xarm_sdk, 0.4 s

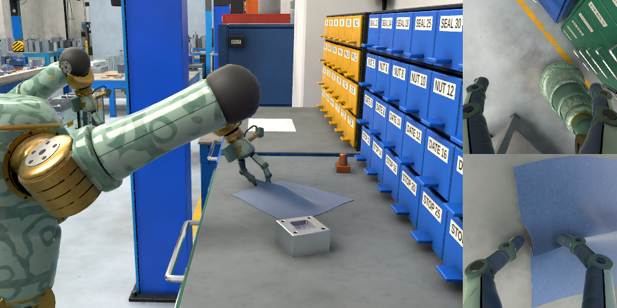R 446 -177 17, 35 -38 -86, -7 -92 38, 27, tips 0 -19 96, 0 19 97. L 299 221 72, 25 5 -97, 1 -100 -5, 83, tips 0 50 96, 0 -49 97. Camera -250 -854 324, 65 72 -25, 74 -67 0
right.set_servo_cartesian([445.6, -177.5, 17.0, 156.4, -20.3, 4.0])
right.set_gripper_position(277)
right.move_thumb(0.0, -18.6, 95.9)
right.move_index(0.0, 19.4, 96.6)
left.set_servo_cartesian([299.3, 221.4, 72.4, -177.1, -14.5, -0.4])
left.set_gripper_position(850)
left.move_thumb(0.0, 49.7, 96.4)
left.move_index(0.0, -49.3, 96.7)

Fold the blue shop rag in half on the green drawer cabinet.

right.set_servo_cartesian([443.1, -191.2, 18.5, 156.4, -20.3, 3.8])
right.set_gripper_position(286)
right.move_thumb(0.0, -19.5, 96.2)
right.move_index(0.0, 19.3, 96.4)
left.set_servo_cartesian([299.3, 221.3, 72.4, -177.1, -14.5, -0.4])
